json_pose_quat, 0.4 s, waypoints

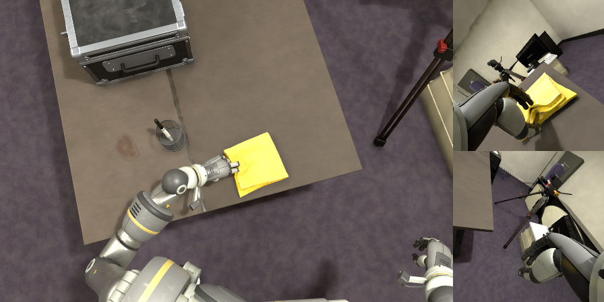R 630 -305 253, 0 0 -100, 100 0 0, 11, tips 12 28 105, 20 51 105, 5 51 105, -8 34 55, -18 33 50. L 599 206 50, 30 -19 -94, -72 59 -35, 33, tips 12 -16 104, 20 -63 106, 5 -62 105, -8 -34 55, -18 -33 50. Camera 451 115 1181, 17 11 -98, 50 -87 -1
{"right": {"position": [0.630, -0.305, 0.253], "rotation": [0.002, -0.706, -0.708, 0.001], "gripper": 0.011, "thumb": [0.012, 0.028, 0.105], "index": [0.020, 0.051, 0.105], "middle": [0.005, 0.051, 0.105], "ring": [-0.008, 0.034, 0.055], "little": [-0.018, 0.033, 0.050]}, "left": {"position": [0.599, 0.206, 0.050], "rotation": [0.096, -0.425, 0.887, -0.152], "gripper": 0.033, "thumb": [0.012, -0.016, 0.104], "index": [0.020, -0.063, 0.106], "middle": [0.005, -0.062, 0.105], "ring": [-0.008, -0.034, 0.055], "little": [-0.018, -0.033, 0.050]}}

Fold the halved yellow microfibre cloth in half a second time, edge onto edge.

{"right": {"position": [0.630, -0.306, 0.254], "thumb": [0.012, 0.027, 0.105], "little": [-0.018, 0.032, 0.050]}, "left": {"position": [0.611, 0.198, 0.039], "rotation": [0.138, -0.405, 0.857, -0.289], "gripper": 0.037, "thumb": [0.012, -0.014, 0.104], "index": [0.020, -0.065, 0.106], "middle": [0.005, -0.066, 0.105], "little": [-0.017, -0.033, 0.050]}}
